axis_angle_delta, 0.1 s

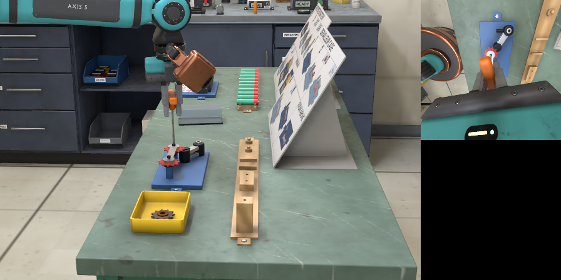R 608 210 142, 1 1 -100, 98 21 1, 16. Camera 786 -1182 556, -6 94 -33, 100 6 -1

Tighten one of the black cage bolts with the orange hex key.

position: -0.1 0.0 0.0; rotation: -0.01 0.00 -1.00 32.5; gripper: 0.0
